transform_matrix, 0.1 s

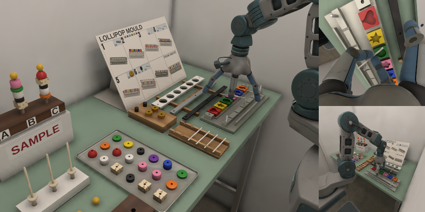R 491 -164 927, -1 3 -100, 39 -92 -3, 0, tips 0 -9 157, 98 0 155, 0 9 157, -98 0 155. Base. Camera 143 758 1434, 51 -68 -52, -79 -62 4
matrix: 0.920 0.392 -0.012 0.491 0.392 -0.920 0.028 -0.164 0.000 -0.031 -1.000 0.927; gripper: 0.000; thumb: 0.000 -0.009 0.157; index: 0.098 0.000 0.155; middle: 0.000 0.009 0.157; ring: -0.098 0.000 0.155
base: 0.000 0.000 0.000

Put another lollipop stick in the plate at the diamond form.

matrix: 0.970 0.243 -0.001 0.487 0.243 -0.970 0.011 -0.195 0.001 -0.011 -1.000 0.927; thumb: 0.000 -0.004 0.154; index: 0.098 0.000 0.156; middle: 0.000 0.000 0.152; ring: -0.097 0.000 0.156
